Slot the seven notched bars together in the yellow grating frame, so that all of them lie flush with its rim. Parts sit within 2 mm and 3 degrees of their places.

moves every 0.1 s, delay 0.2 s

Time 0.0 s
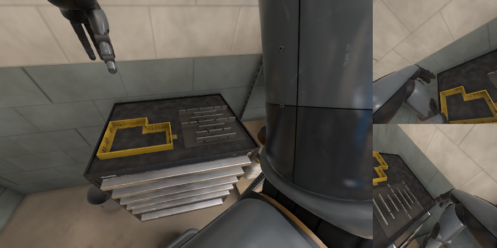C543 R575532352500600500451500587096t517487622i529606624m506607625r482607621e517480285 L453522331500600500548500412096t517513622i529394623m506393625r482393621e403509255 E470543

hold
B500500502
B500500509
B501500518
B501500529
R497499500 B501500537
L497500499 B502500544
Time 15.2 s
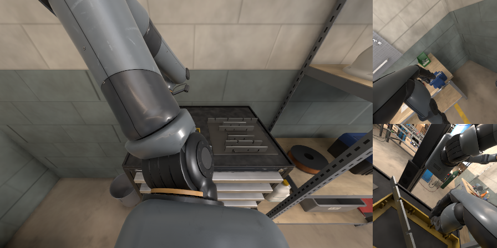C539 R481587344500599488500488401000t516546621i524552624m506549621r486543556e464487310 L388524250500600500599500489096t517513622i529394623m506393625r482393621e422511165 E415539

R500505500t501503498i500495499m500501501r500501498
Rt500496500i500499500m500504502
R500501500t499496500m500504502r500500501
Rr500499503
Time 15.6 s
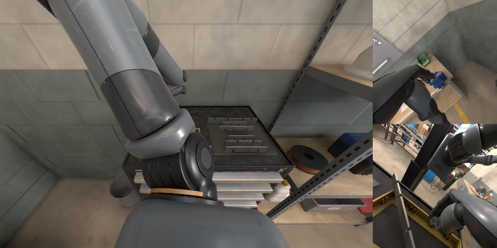C539 R480589344501599488503488401000t516544621i524553625m506550623r486544555e464488310 L388524250500600500599500489096t517513622i529394623m506393625r482393621e422511165 E415539

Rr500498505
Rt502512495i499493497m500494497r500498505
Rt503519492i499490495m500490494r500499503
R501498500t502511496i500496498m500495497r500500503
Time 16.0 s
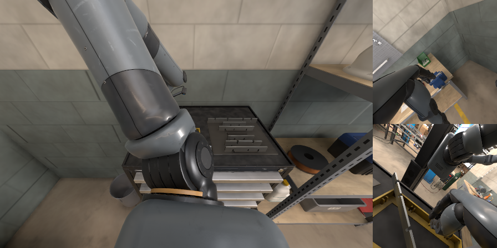C539 R480589344501599488503488401000t515540621i524552625m506554624r487542557e464488310 L388524250500600500599500489096t517513622i529394623m506393625r482393621e422511165 E415539

R500495500t501497500i500505500m500504500r500499504
R500492500t500488502i501511501m500510502r500499505
R501489500t500487503r500499505
R504488501499504499500r500500503
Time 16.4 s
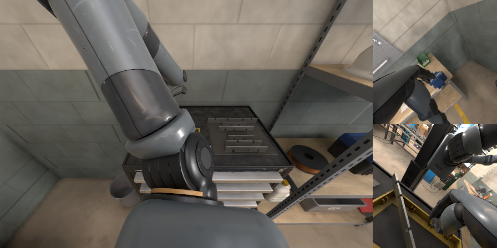C539 R480588344500599488503488401000t515544620i524553624m506553623r487541562e464488310 L388524250500600500599500489096t517513622i529394623m506393625r482393621e422511165 E415539

R509489503499510497500t500497501
R516494506498518496500
R520499508498523495500t501501500i500499500
R522505509497525494500
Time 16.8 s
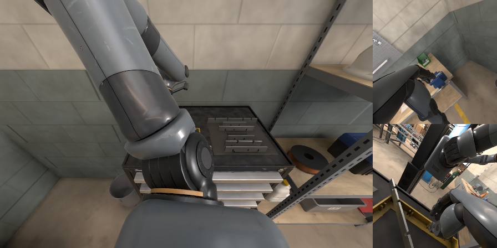C539 R482584345502599487495487401013t515531623i525562625m506561625r487540567e464487309 L388524250500600500599500489096t517513622i529394623m506393625r482393621e422511165 E415539

R522509508496525494500t501501501m500499500
R518511506497520495500e508510523
R513511504498513497500i500499500
R506509502499506499500
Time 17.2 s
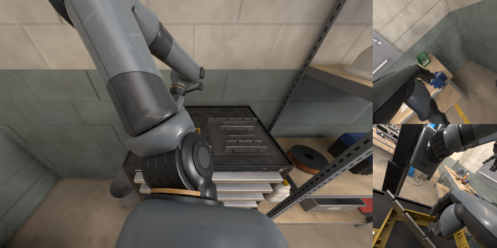C539 R491585348504598481460484410012t516532623i525561625m506561625r487540567e464492318 L388524250500600500599500489096t517513622i529394623m506393625r482393621e422511165 E415539

R502506500500502499500
hold
hold
hold
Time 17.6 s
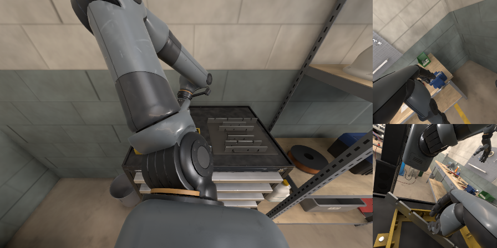C539 R495589349504598479448484416011t516533624i525560625m506560625r487540567e467494323 L388524250500600500599500489096t517513622i529394623m506393625r482393621e422511165 E415539

R500500500
hold
R500502500
R501505499
R501506499
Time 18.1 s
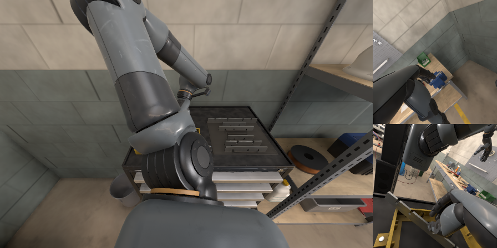C539 R495589349504598479448484416011t516533624i525560625m506560625r487540567e467494323 L388524250500600500599500489096t517513622i529394623m506393625r482393621e422511165 E415539

R501505499
R501505499
R501506499
R501506500
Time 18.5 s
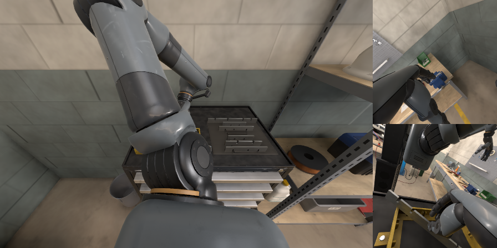C539 R495591349504598479448484416011t516533624i525560625m506560625r487540567e467495324 L388524250500600500599500489096t517513622i529394623m506393625r482393621e422511165 E415539

R501505500
R501505500
R501506499
R501506499
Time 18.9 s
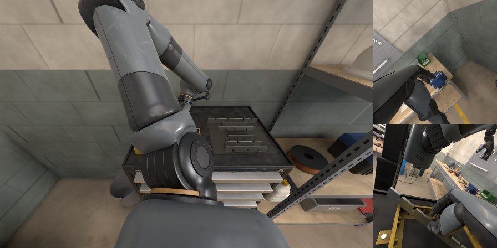C539 R495594349504598479448484416011t516533624i525560625m506560625r487540567e468496326 L388524250500600500599500489096t517513622i529394623m506393625r482393621e422511165 E415539

R500505499
R500503500
R500501500
hold
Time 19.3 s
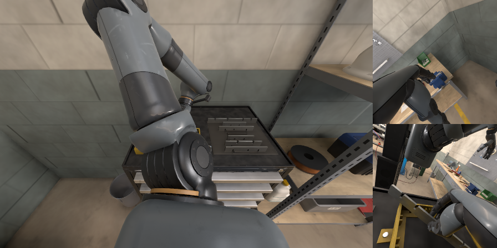C539 R496596348504598479448484416011t516533624i525560625m506560625r487540567e468496327 L388524250500600500599500489096t517513622i529394623m506393625r482393621e422511165 E415539

hold
Rt500505500i499493500m500494500
hold
Rt500505500i499492499m500494500
Rt500502500i500496499
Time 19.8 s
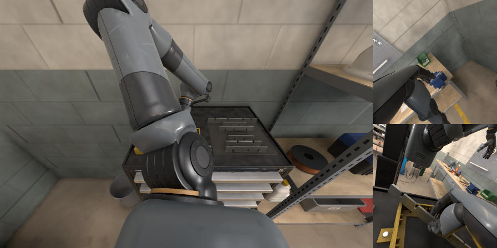C539 R496597348504598479448484416008t517534624i525559625m506559625r487540567e468497327 L388524250500600500599500489096t517513622i529394623m506393625r482393621e422511165 E415539

Rt502513495i499491496m500494496r500500499
Rt504527488i499485494m500489493r500500497
R500500500499500501500t506537479i498480490m500484489
Rt505536481m500485491r500500497
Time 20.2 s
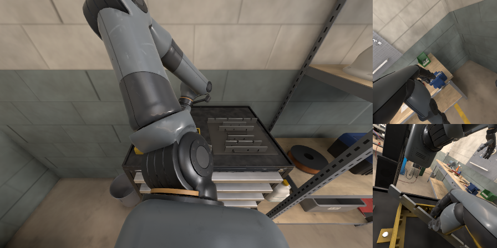C539 R496597348504598479448484416001t516536624i524554625m506554625r487540567e468497327 L388524250500600500599500489096t517513622i529394623m506393625r482393621e422511165 E415539

R500499500500500500500i498479490m500484491r500500497
Rt506535481r500500497
Rr500500497
hold
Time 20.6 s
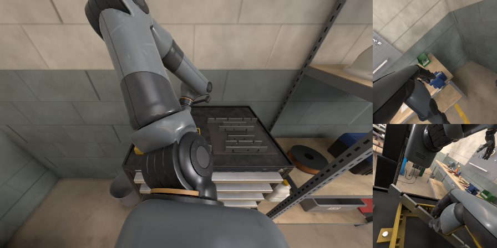C539 R496597348504598478448483416000t516539623i524554625m506553624r487540563e469497327 L388524250500600500599500489096t517513622i529394623m506393625r482393621e422511165 E415539

Rm500483490r500501497
hold
R500498499
R500495499r500501498
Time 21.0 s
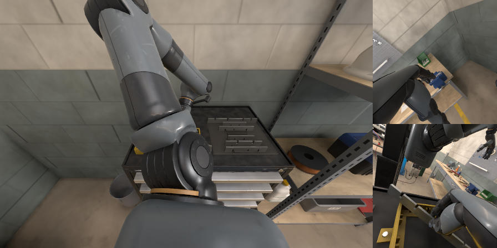C539 R496597348504598478448483416000t516539623i524554625m506553624r487541559e468497327 L388524250500600500599500489096t517513622i529394623m506393625r482393621e422511165 E415539

R500491500
R500486500
R501481500
R501479499
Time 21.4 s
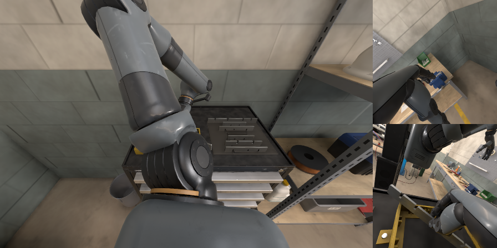C539 R496594348504598478448483416000t516539623i524554625m506553624r487542557e468496326 L388524250500600500599500489096t517513622i529394623m506393625r482393621e422511165 E415539

R500479499
R500481500
R500484500
R500488500
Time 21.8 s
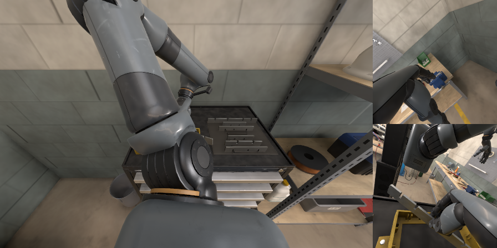C539 R496586348504598479448484416000t516539623i524554625m506553624r486542556e466494322 L388524250500600500599500489096t517513622i529394623m506393625r482393621e422511165 E415539

R500492500
hold
hold
hold
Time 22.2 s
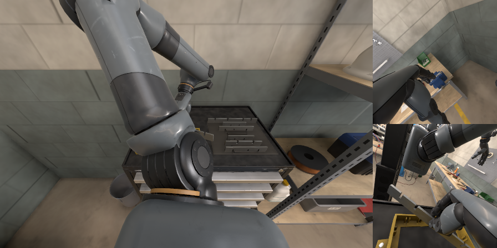C539 R496582348504598478448484416000t516539623i524554625m506553624r486542556e465492320 L388524250500600500599500489096t517513622i529394623m506393625r482393621e422511165 E415539

R496499498501496501500
R491499496502490502500
R484498494503482504500
R479498493503476505500
R477501492503474506500e499490480
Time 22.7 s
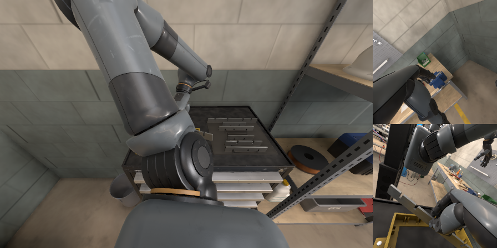C539 R494582348504598480454484412000t516539623i524554625m506553624r486542556e464491318 L388524250500600500599500489096t517513622i529394623m506393625r482393621e422511165 E415539

R477505492503475506500e501491482
R483508494502481505500e501495490
R489511497501486504500
R494513499501493502500
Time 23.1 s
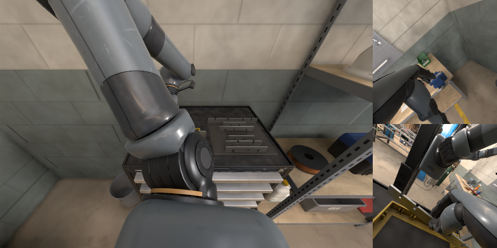C539 R484583345502599486490486401000t516539623i524554625m506553624r486542556e464487310 L388524250500600500599500489096t517513622i529394623m506393625r482393621e422511165 E415539

R498513499
R500510499500500500500
R501506499
R500502500
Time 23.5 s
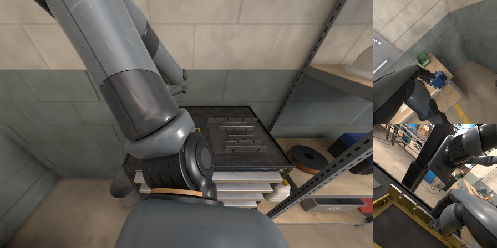C539 R481589344501599488504487401000t516539623i524554625m506553624r486542556e463488310 L388524250500600500599500489096t517513622i529394623m506393625r482393621e422511165 E415539

hold
hold
hold
R500500499501500501500
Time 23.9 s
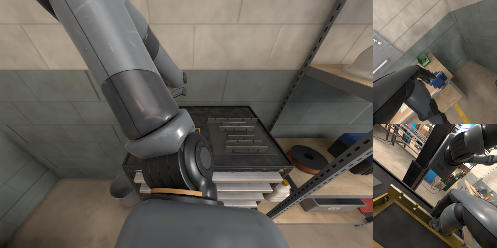C539 R481591344501599487504487401000t516539623i524554625m506553624r486542556e463489311 L388524250500600500599500489096t517513622i529394623m506393625r482393621e422511165 E415539

R500502498502500502500
R500504498
R500504499501500501500
R500505499
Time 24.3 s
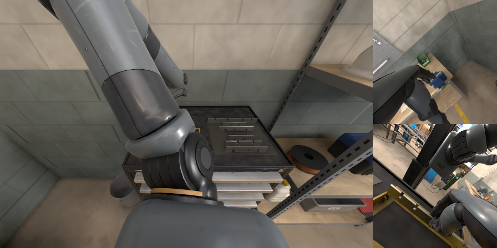C539 R481592344499599489504489401000t516539623i524554625m506553624r486542556e463488311 L388524250500600500599500489096t517513622i529394623m506393625r482393621e422511165 E415539

R501504500
R502502500
R502500500
R501501499500500499500
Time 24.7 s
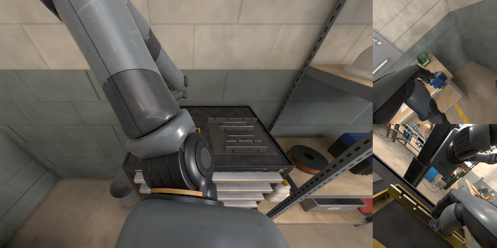C539 R481594344499599489504489401000t516539623i524554625m506553624r486542556e464489312 L388524250500600500599500489096t517513622i529394623m506393625r482393621e422511165 E415539

R500502499500500498500
R499503500
R500504500
R500503500
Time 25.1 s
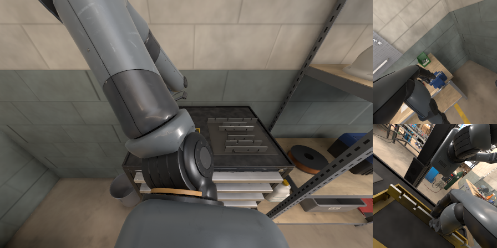C539 R481595344501599489504489401000t516539623i524554625m506553624r486542556e463489313 L388524250500600500599500489096t517513622i529394623m506393625r482393621e422511165 E415539

hold
hold
R500499499
R500501499
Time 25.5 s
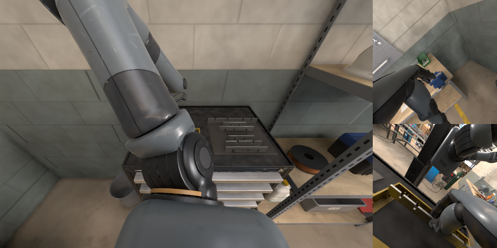C539 R481596344501599489504489401000t516539623i524554625m506553624r486542556e463490313 L388524250500600500599500489096t517513622i529394623m506393625r482393621e422511165 E415539

R500503500
R501504500
R501504500
R500504499
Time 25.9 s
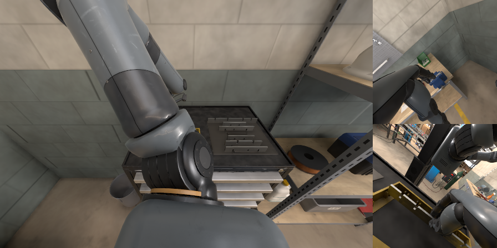C539 R481597344501599489504489401000t516539623i524554625m506553624r486542556e463490314 L388524250500600500599500489096t517513622i529394623m506393625r482393621e422511165 E415539

R500505499
R500505499
R500504499
R501503499
